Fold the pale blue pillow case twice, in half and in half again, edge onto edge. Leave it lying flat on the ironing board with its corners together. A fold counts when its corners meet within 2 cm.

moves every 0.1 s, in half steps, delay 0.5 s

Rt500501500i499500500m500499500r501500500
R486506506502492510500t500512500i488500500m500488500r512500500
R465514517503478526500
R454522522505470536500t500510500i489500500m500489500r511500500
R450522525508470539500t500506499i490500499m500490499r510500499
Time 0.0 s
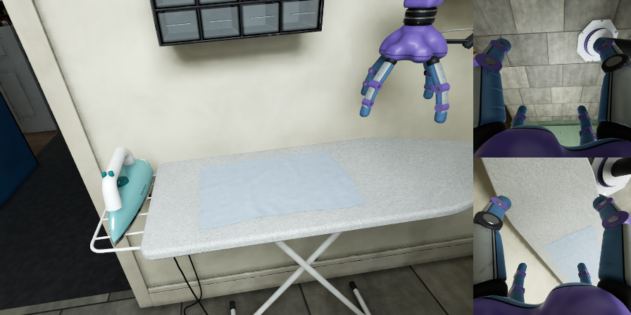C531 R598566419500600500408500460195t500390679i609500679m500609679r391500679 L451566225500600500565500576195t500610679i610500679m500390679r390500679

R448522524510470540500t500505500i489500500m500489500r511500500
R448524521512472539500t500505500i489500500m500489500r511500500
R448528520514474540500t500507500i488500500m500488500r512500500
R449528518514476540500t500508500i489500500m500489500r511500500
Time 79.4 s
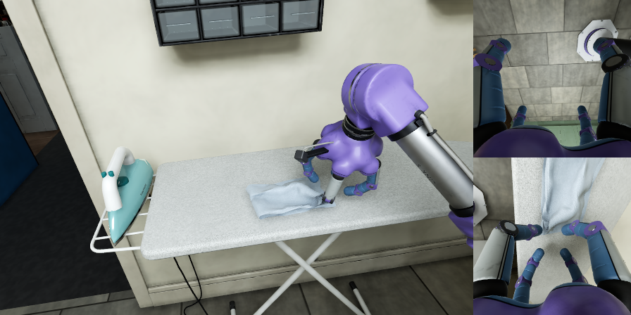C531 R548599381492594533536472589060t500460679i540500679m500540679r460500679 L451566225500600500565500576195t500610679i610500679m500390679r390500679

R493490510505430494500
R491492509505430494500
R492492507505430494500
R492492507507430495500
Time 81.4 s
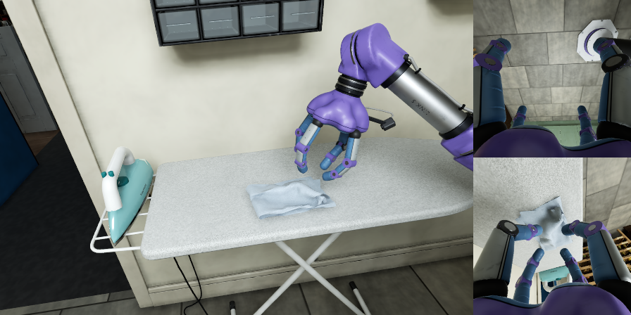C531 R540591389467594490426468441060t500460679i540500679m500540679r460500679 L452566225500600500565500576195t500610679i610500679m500390679r390500679

R497498507508448511500
R498500504504474506500
hold
hold
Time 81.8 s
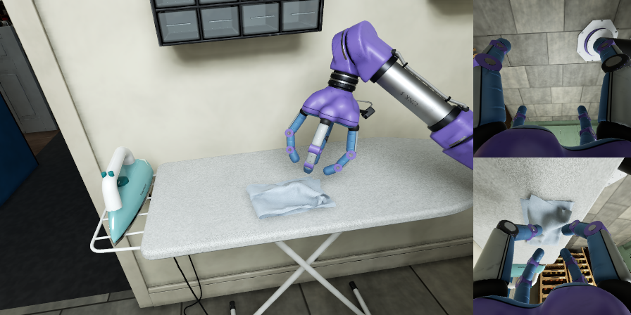C531 R538590391469593479474470408060t500460679i540500679m500540679r460500679 L451566225500600500565500576195t500610679i610500679m500390679r390500679

hold
R496526503497510501500
R495552506495518506500
R494566508494522508500
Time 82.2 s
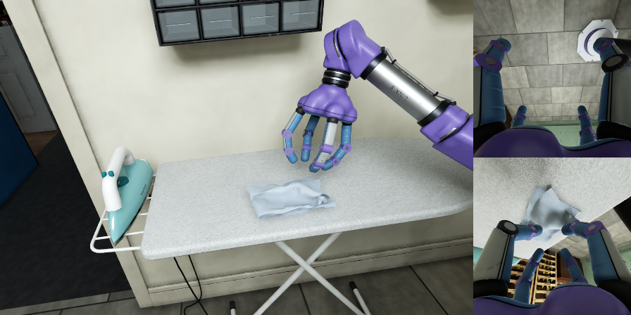C531 R538590392471592474505474404060t500460679i540500679m500540679r460500679 L451566225500600500565500576195t500610679i610500679m500390679r390500679

R496562509494520508500
R497550505497514505500
R499536502
R500522500
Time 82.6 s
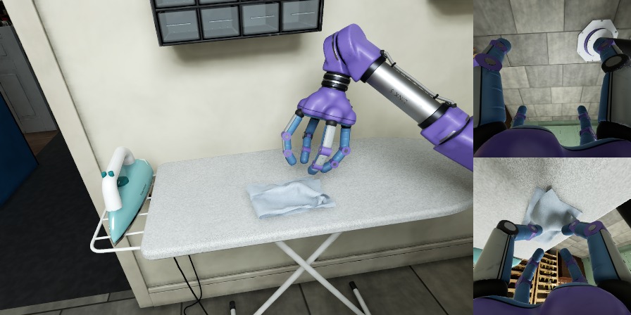C531 R537593392469591474500473404060t500460679i540500679m500540679r460500679 L451566225500600500565500576195t500610679i610500679m500390679r390500679

R500516500
R502508501500500500500
R500502500
hold
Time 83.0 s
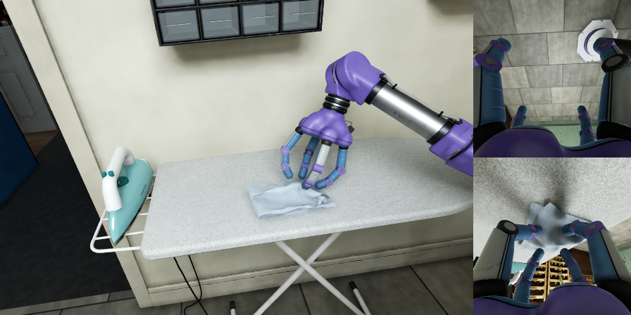C531 R536605394462589475491470405060t500460679i540500679m500540679r460500679 L451566225500600500565500576195t500610679i610500679m500390679r390500679

hold
R500504500
R500508500
hold
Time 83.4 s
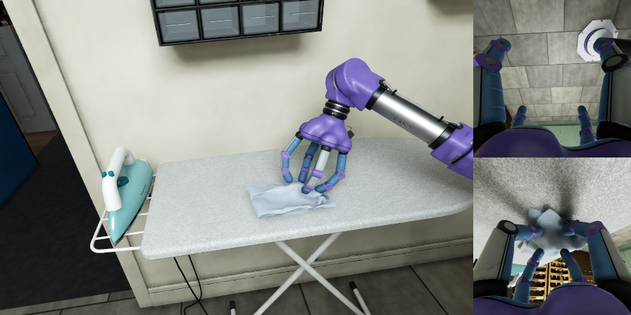C531 R536608394462589475491470405060t500460679i540500679m500540679r460500679 L451566225500600500565500576195t500610679i610500679m500390679r390500679

R500504500
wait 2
Rt500504501i496500501m500494500r505500500
R500504500499500502500
R502506501t500505500i496500500r505500500
R504506502t500506500i494500500m500494500r506500500
R504506502t500506500i495499500m500494500r505500500
R502508501t500505500i495499500m500494500r506500500
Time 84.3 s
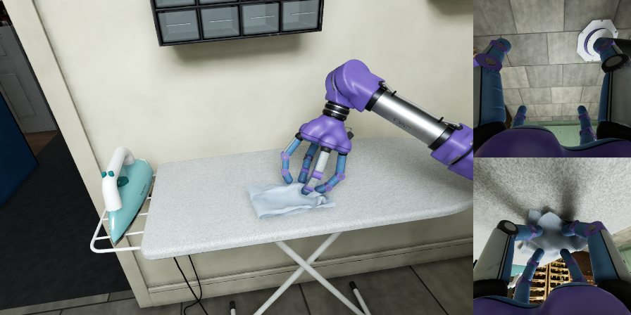C531 R536608394462589475490470405059t500461679i539500678m500540679r460500679 L451566225500600500565500576195t500610679i610500679m500390679r390500679

R502506501t500506500i495499500m500494500r506500500
R502506501t500505500i495499501m500494500r506500500
R502508501t500505500i496499500m500494499r506500499
R504508502t500505500i495499500m500493499r506500499
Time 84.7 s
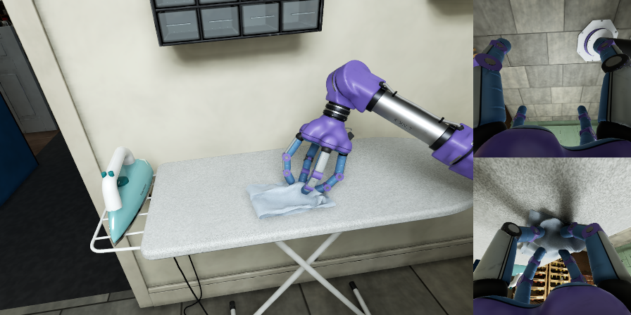C531 R536609394461589475491470405045t500468679i533501679m500533679r467500679 L451566225500600500565500576195t500610679i610500679m500390679r390500679

Rt500505500i495499500m500494500r506500500
R504508502t500505500m500495500
Rt500505500i496499500m500495500r505500500
R504508500t500504500i496498500m500494499r506500499
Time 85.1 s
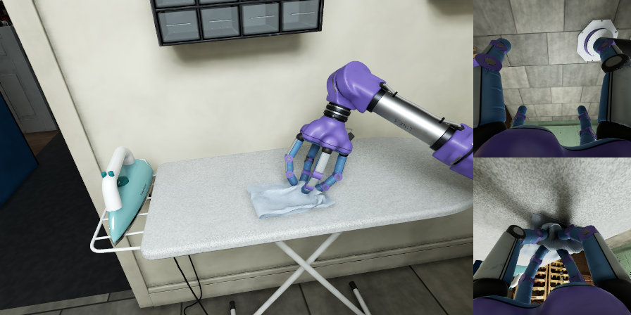C531 R537609395461589475491469405032t500475679i527501679m500526680r473500679 L451566225500600500565500576195t500610679i610500679m500390679r390500679

R504508500t500504501i496498501m500494500r506500500
R502508501t500504501i497498501m500494500r506500500
R502508501t500504501i496498501m500494500r506500500
R504510502498500499500t500506500i495498500m500492499r507500499
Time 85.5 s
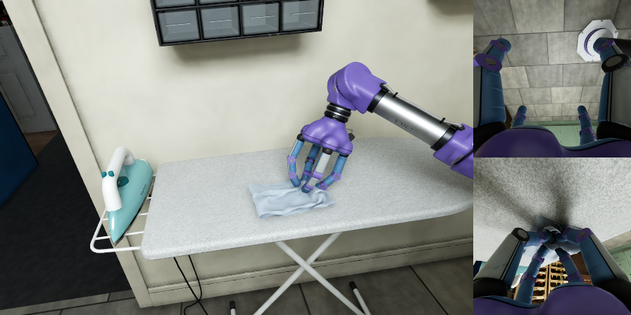C531 R537610395461589475491469405019t500481679i521502678m500520679r479500679 L451566225500600500565500576195t500610679i610500679m500390679r390500679

R504510500t500501499i495498500m500491498r509500498
R504512500i493498499m501495497r508500498
R506512501t500510495i488498494m501484491r515499492
R505512503t500522487i472498481m501466477r532500478
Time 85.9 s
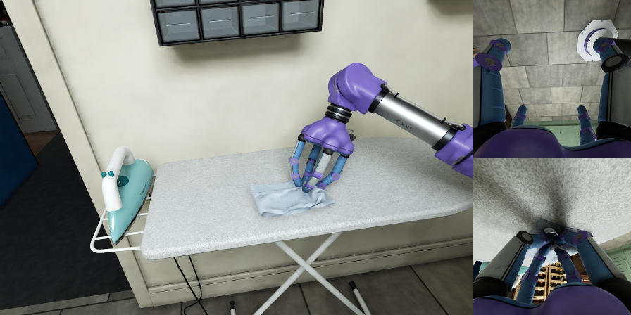C531 R538610396461589475491470405009t500486679i516502679m500515681r483500680 L451566225500600500565500576195t500610679i610500679m500390679r390500679

R505510503t500532478i459497466m502452462r546500462
Rt500534475i456497461m502448456r549499457
R504510502
Rm502449457r548499458
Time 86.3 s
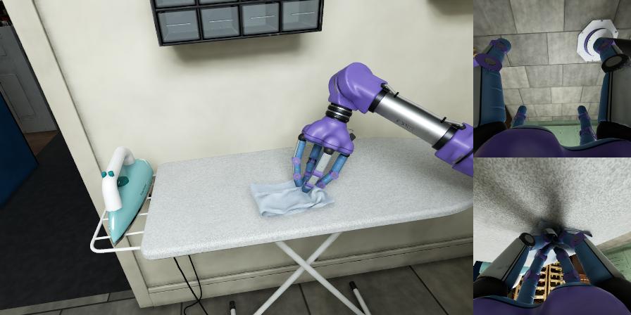C531 R538610396461589475491469405009t500487679i514502680m498515682r485500682 L451566225500600500565500576195t500610679i610500679m500390679r390500679

hold
Rt500532476
hold
hold
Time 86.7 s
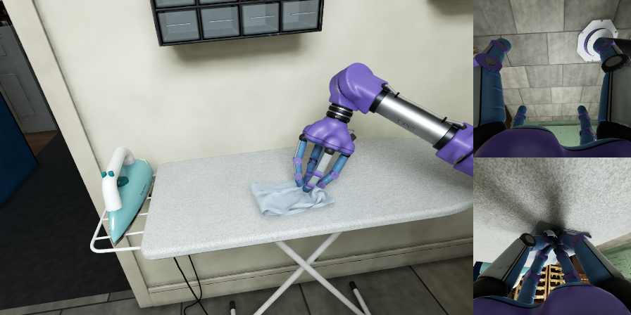C531 R539611396461588475491469405005t500490679i512503679m498515681r486501681 L451566225500600500565500576195t500610679i610500679m500390679r390500679

R500502500
R498494499
R496486500
R494482499
R492480498
R492482498
R496488500
hold
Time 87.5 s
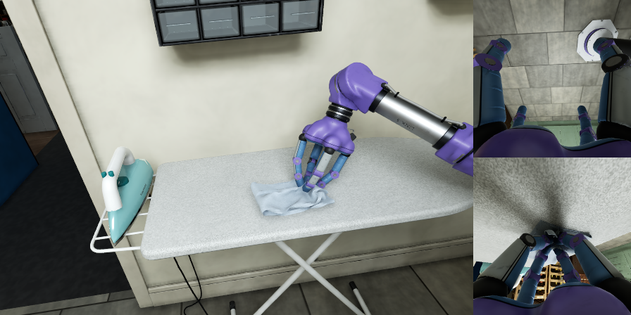C531 R538610396461589475491469405005t500490679i512503679m498515681r486501681 L451566225500600500565500576195t500610679i610500679m500390679r390500679

hold
hold
Rt500497497i504497499m502489493r511499493
Rt500489500i508497501m502489494
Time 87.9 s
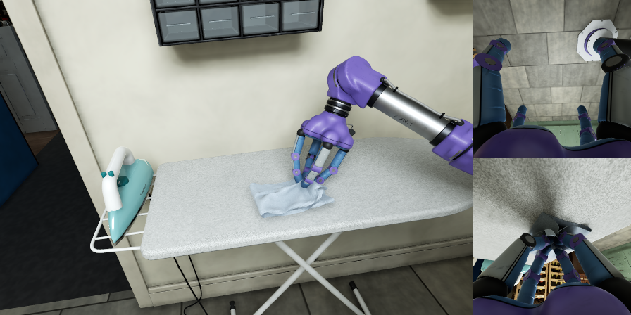C531 R537606396461589475491469405005t500490679i512503679m498515681r486501681 L451566225500600500565500576195t500610679i610500679m500390679r390500679

Ri508497501
Rt500489499i508500500m500489493r513502492
Rt500486500i508500500m499490493r512503492
Rt500486501i508500500m498490494r512504493
Ri508500499m497490493r511505493
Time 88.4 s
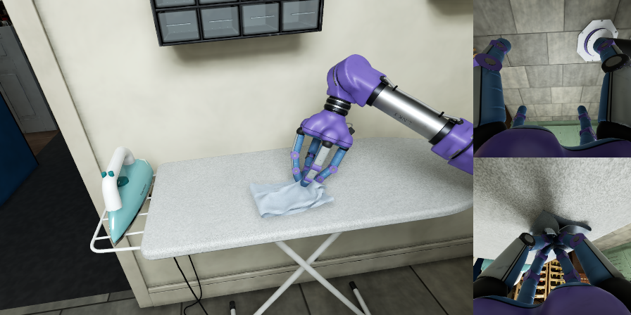C531 R537606396461589475491469405008t500486678i516500679m500513680r486498680 L451566225500600500565500576195t500610679i610500679m500390679r390500679

Ri508500500
Rt500499500i507500500
hold
hold
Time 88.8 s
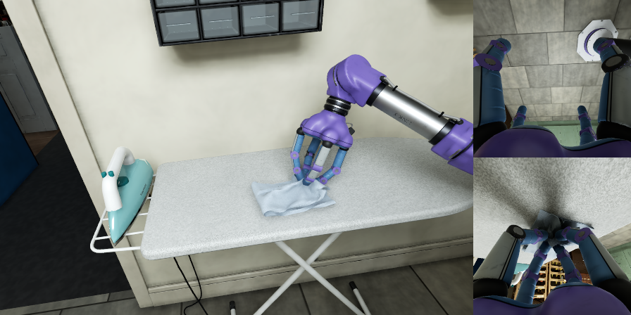C531 R537606396461589475491469405020t500469678i525500679m504509677r491495677 L451566225500600500565500576195t500610679i610500679m500390679r390500679

hold
hold
hold
hold
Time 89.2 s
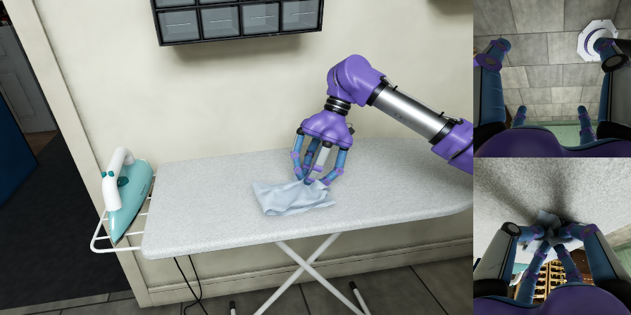C531 R537606396461589475491469405023t500465679i533500679m506508676r493494676 L451566225500600500565500576195t500610679i610500679m500390679r390500679

R491490496
R481482493
R473474491
R471472491
R469468490
R468470489
R479480492
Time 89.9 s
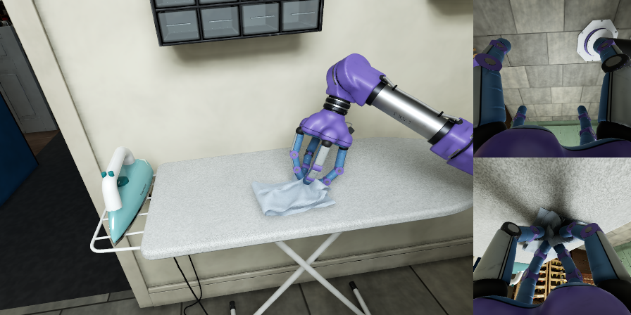C531 R535604395461589475491469405023t500465679i534500679m506508676r493494676 L451566225500600500565500576195t500610679i610500679m500390679r390500679

R493492497
hold
hold
hold
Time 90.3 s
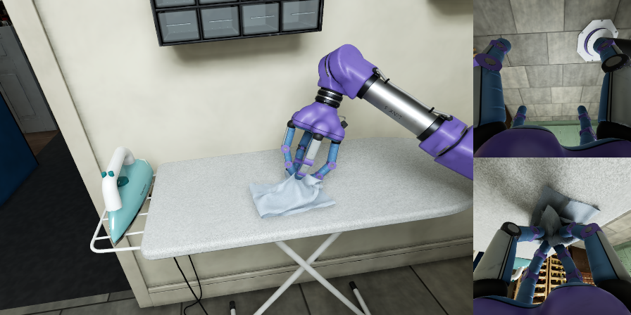C531 R530599393461589475491469405023t500465679i534500679m506508676r493494676 L451566225500600500565500576195t500610679i610500679m500390679r390500679

hold
R501496485
R500492469
R498494457
R498498453
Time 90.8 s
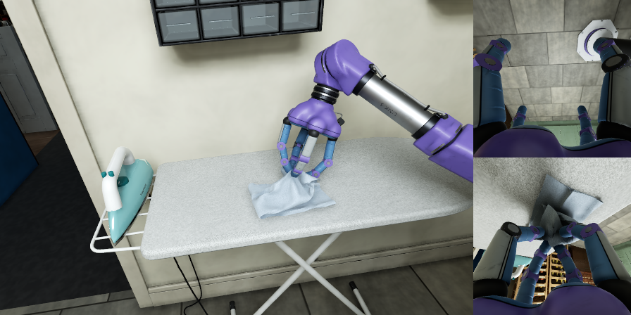C531 R528597393461589475491469405023t500465679i534500679m506508676r493494676 L451566225500600500565500576195t500610679i610500679m500390679r390500679

R498504454
R499508462
R500508478
hold
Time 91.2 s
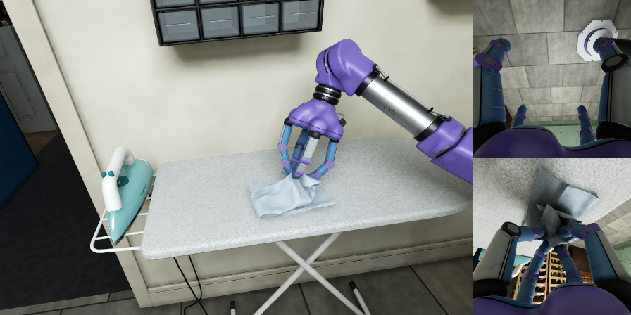C531 R528596387461589475491469405023t500465679i534500679m506508676r493494676 L451566225500600500565500576195t500610679i610500679m500390679r390500679

hold
hold
hold
R509498518
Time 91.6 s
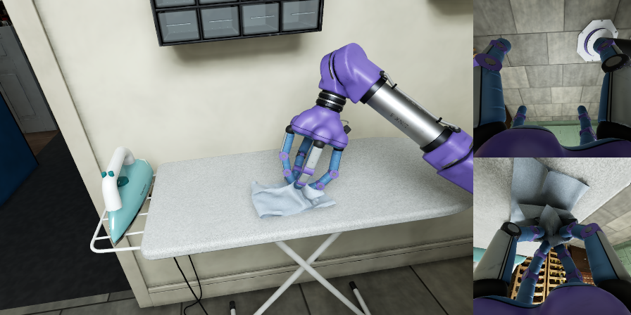C531 R527597380461589475491469405023t500465679i534500679m506508676r493494676 L451566225500600500565500576195t500610679i610500679m500390679r390500679

R518496536
R523500549
R526504552
R525508550
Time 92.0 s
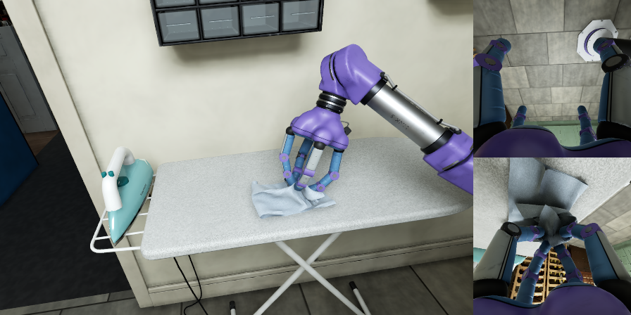C531 R527597379461589475491469405023t500465679i534500679m506508676r493494676 L451566225500600500565500576195t500610679i610500679m500390679r390500679

R522512542
R513510524
hold
hold
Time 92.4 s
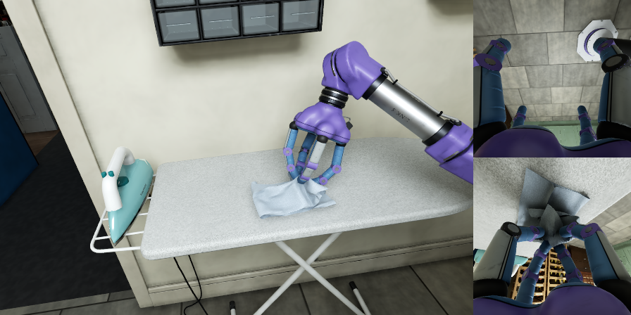C531 R532597388461589474491469405023t500465679i534500679m506508676r493494676 L451566225500600500565500576195t500610679i610500679m500390679r390500679

hold
hold
hold
hold
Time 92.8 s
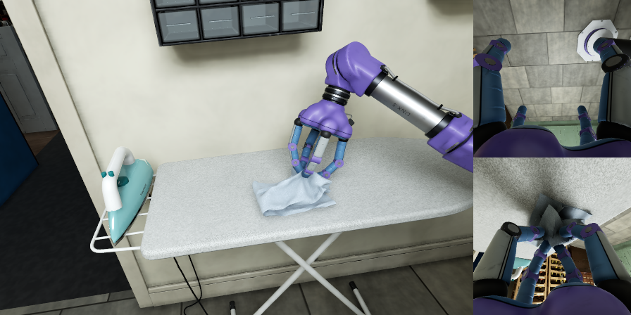C531 R535599394461589474491469406023t500465679i534500679m506508676r493494676 L451566225500600500565500576195t500610679i610500679m500390679r390500679

hold
R487502498
R478504496
R479504497
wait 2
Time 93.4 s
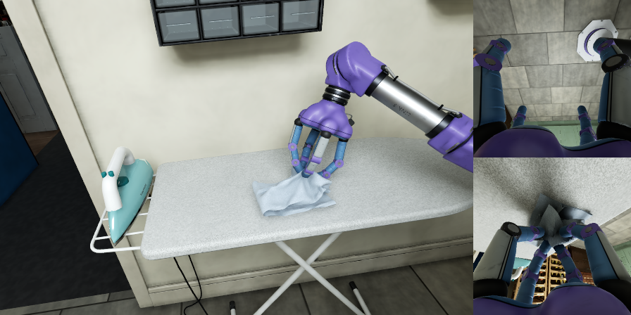C531 R535599394461589475491469405023t500465679i534500679m506508676r493494676 L451566225500600500565500576195t500610679i610500679m500390679r390500679

hold
hold
hold
Rt500510502i492500500m494504503r495506503
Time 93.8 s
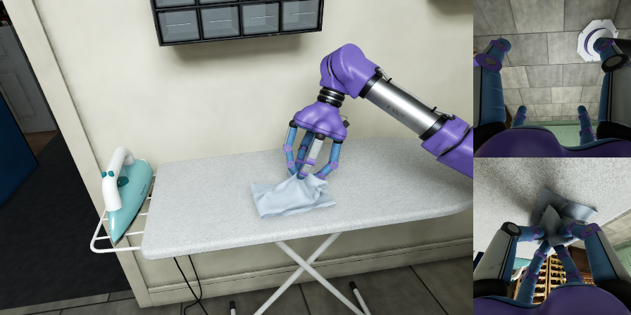C531 R531599394461589474491469405023t500465679i534500679m506508676r493494676 L452566225500600500565500576195t500610679i610500679m500390679r390500679

hold
Rt500510502i492500501
Rt500511501i492500500
Rt500513499i492500500
Rt500513497i492500500
Ri492500500
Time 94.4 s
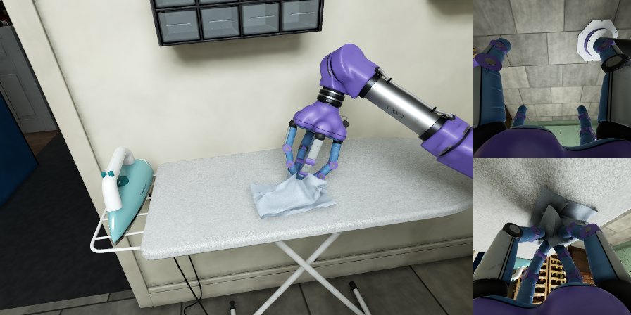C531 R531599394461589475491469405021t500470680i531500679m504510677r490496677 L451566225500600500565500576195t500610679i610500679m500390679r390500679

Ri492500499
Ri492500499
Ri493500499
hold
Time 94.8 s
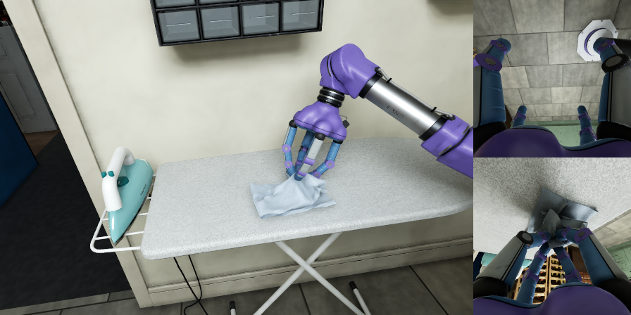C531 R531599394461589475491469405009t500485681i521500680m501513680r487499679 L451566225500600500565500576195t500610679i610500679m500390679r390500679

hold
hold
hold
hold
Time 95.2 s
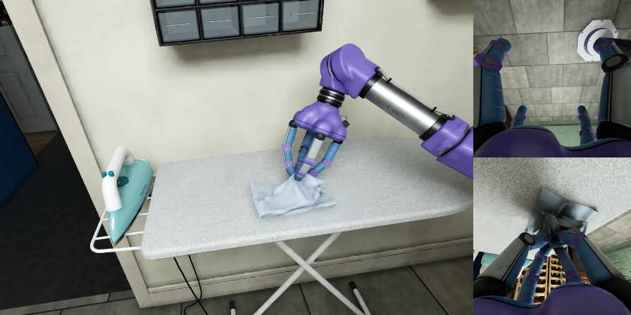C531 R531599394461589475491469405008t500486681i515500681m500514680r486500679 L451566225500600500565500576195t500610679i610500679m500390679r390500679

hold
R494502490
R488504483
R484506479
R485506481
R491504487
hold
R500500500
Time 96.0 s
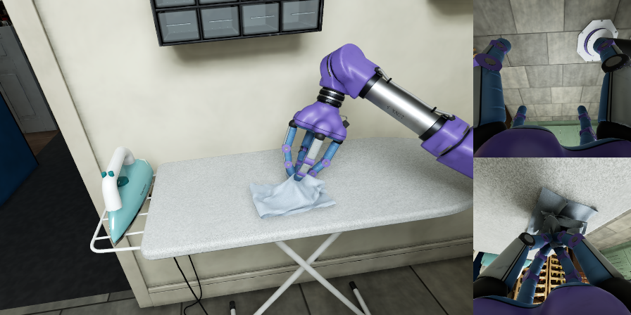C531 R531600392461589475491469405009t500486681i514500681m500514680r486500679 L451566225500600500565500576195t500610679i610500679m500390679r390500679

hold
hold
R503510499
R506520496
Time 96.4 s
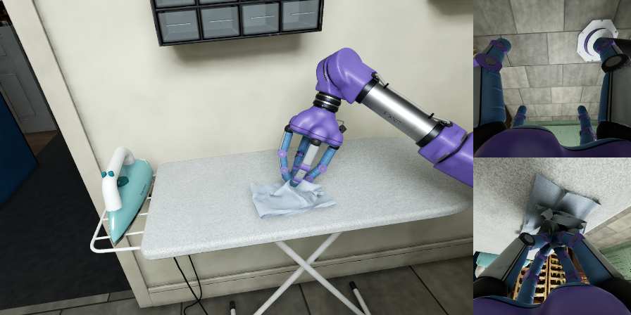C531 R528601389461589475491469405009t500486681i514500681m500514680r486500679 L451566225500600500565500576195t500610679i610500679m500390679r390500679

R505518498
hold
R500500500
hold
hold
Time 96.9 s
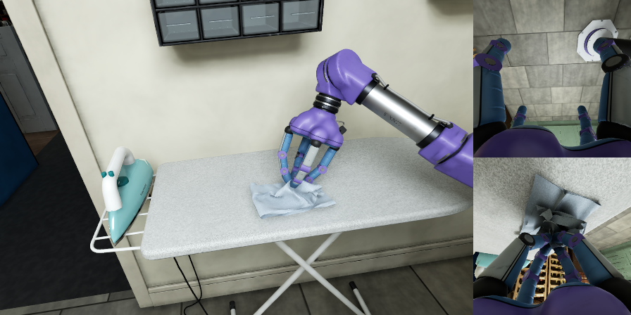C531 R529603389461589475491469405009t500486681i514500681m500514680r486500679 L451566225500600500565500576195t500610679i610500679m500390679r390500679

Rt500489500i508500501m500508501r492500501
hold
Rt500489500m500508501r492500501
Rt500489498i508500500m500508500r492500500
Rt500488498i508500500m500508500r492500500
Rt500489499i508500500m500508500r492500500
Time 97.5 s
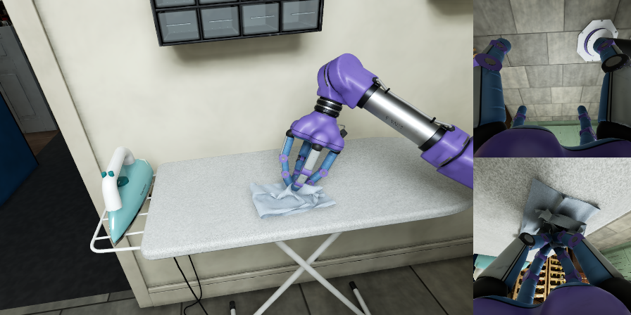C531 R529603389461589475491469405009t500486681i514500681m500514680r486500679 L451566225500600500565500576195t500610679i610500679m500390679r390500679

Ri508500499m500508499r492500499
Ri508500499m500508499r492500499
Ri508500499m500508499r492500499
Ri507500499m500508499r492500499
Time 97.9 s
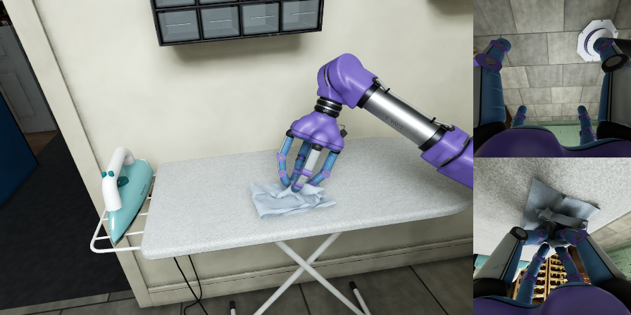C531 R529603389461589475491469405032t500472679i523500682m500524680r477500680 L451566225500600500565500576195t500610679i610500679m500390679r390500679

Rm500509499r490500500
Ri502500499m500510500r489500501
Rm500509500r491500501
hold
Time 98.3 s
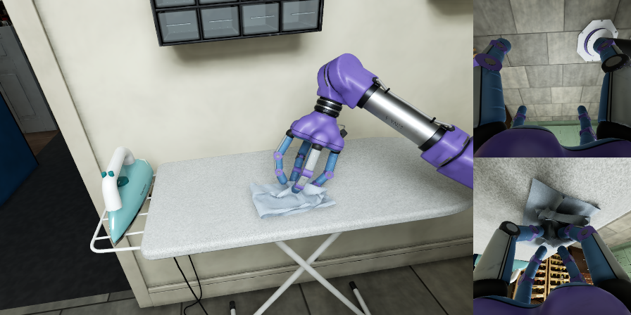C531 R529603389461589475491469405049t500463679i531500681m500532680r469500679 L451566225500600500565500576195t500610679i610500679m500390679r390500679

R500492500
R500478500
R505468507
R515464520
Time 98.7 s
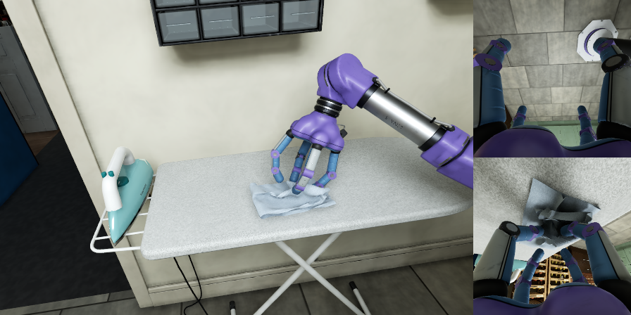C531 R529603389461589475491469405061t500463679i537500679m500543679r457500679 L451566225500600500565500576195t500610679i610500679m500390679r390500679

R524468534
R529478541
R522490528
hold
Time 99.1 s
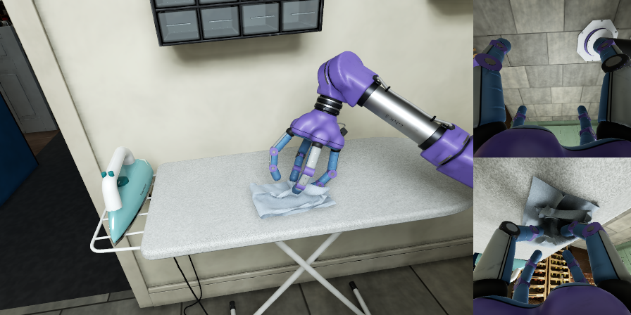C531 R529600389461589475491469405065t500463679i537500679m500547679r453500679 L451566225500600500565500576195t500610679i610500679m500390679r390500679

hold
R496500498495510497500t500494500i505500500m500495500r505500500
R495502497487522494500t500482500i517500500m500507500r493500500
R494502495483526494500t500476500i524500500m500515500r485500500
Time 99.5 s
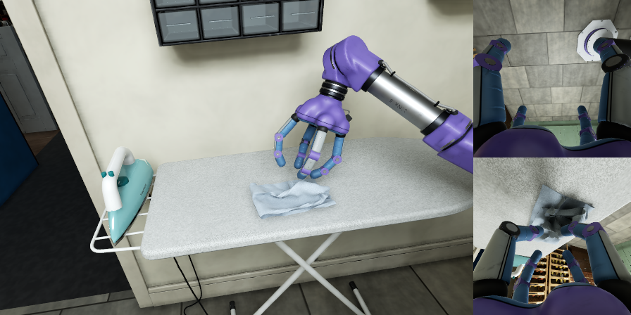C531 R534595396461589475491469405065t500463679i537500679m500547679r453500679 L451566225500600500565500576195t500610679i610500679m500390679r390500679

R494502495483526494500
R495502496486526493500
R494502495486526493500
R494502495485526495500
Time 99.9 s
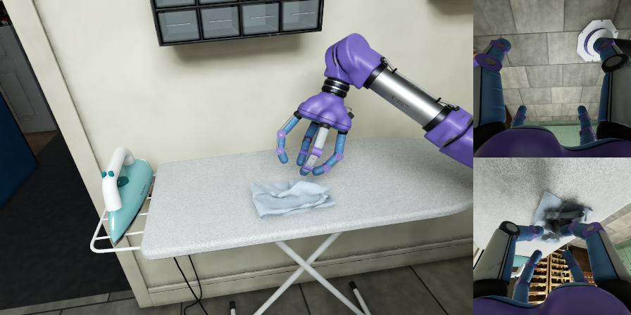C531 R534595396461588474488468406065t500462679i538500679m500547679r453500679 L451566225500600500565500576195t500610679i610500679m500390679r390500679

R493502497485526495500
R495504496486526493500
R494502495484526492500
R494502495483526494500
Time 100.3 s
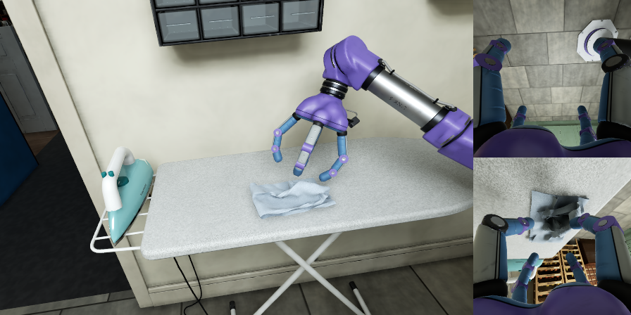C531 R533595395460587472469458415102t500439679i560500679m500560679r440500679 L451566225500600500565500576195t500610679i610500679m500390679r390500679

R495502497485526495500
R495504496486526493500
R494506495487522494500
R492518494491514496500
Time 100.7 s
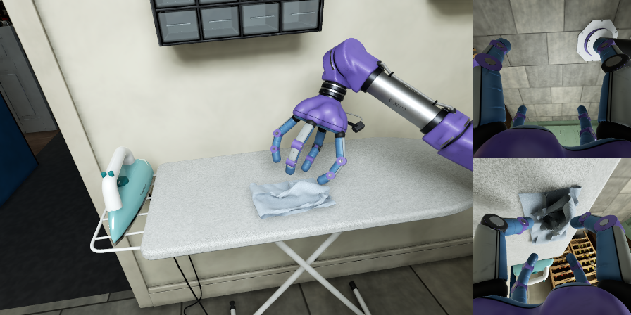C531 R532596394458586470449450430104t500438679i562500679m500562679r439500679 L451566225500600500565500576195t500610679i610500679m500390679r390500679

R492530494
R495530496
R497520496
hold
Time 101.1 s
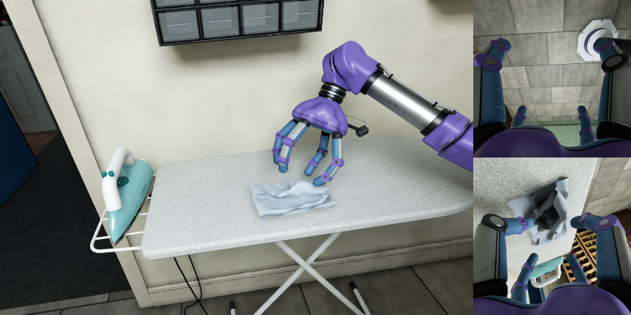C531 R530596393457584468436446445104t500438679i562500679m500562679r439500679 L451566225500600500565500576195t500610679i610500679m500390679r390500679

hold
hold
R503500504501500503500
R506502505
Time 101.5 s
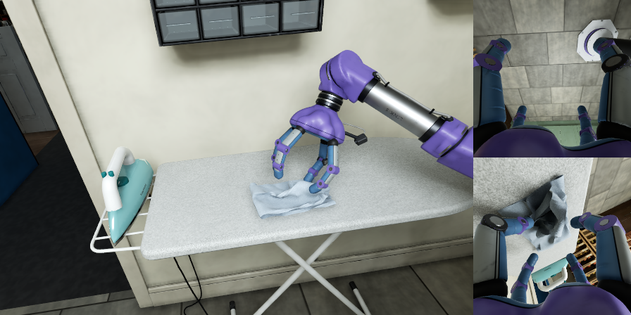C531 R529601392456584467432445451104t500438679i562500679m500562679r439500679 L451566225500600500565500576195t500610679i610500679m500390679r390500679

R512502508
R514500511
R517500515
R517500515
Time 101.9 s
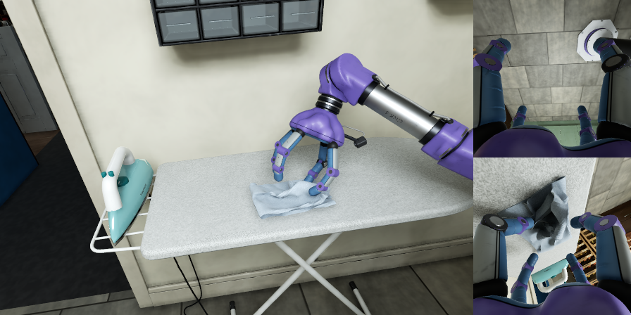C531 R529602392456584468432445451104t500438679i562500679m500562679r439500679 L451566225500600500565500576195t500610679i610500679m500390679r390500679

hold
R503500504
hold
hold
